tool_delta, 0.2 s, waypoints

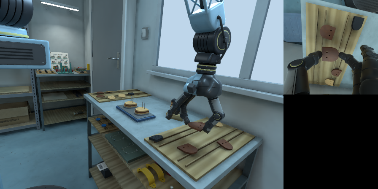R 213 218 489, 0 100 1, -69 0 72, 51, tips 0 -39 176, 30 99 175, 0 36 178, -30 105 172. Base. Camera 307, 2 25 97, 100 -7 0

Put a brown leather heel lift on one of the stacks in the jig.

R498531485499501483486t500507499i500500499m500490498r500500500 B500500500
